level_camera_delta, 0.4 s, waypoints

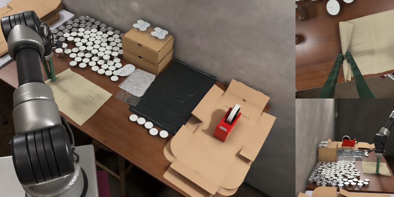R -396 1014 980, 0 100 -1, 83 -1 -56, 7. Camera 1042, 5 76 65, 100 -7 0

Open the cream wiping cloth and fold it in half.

R499502501501500500499
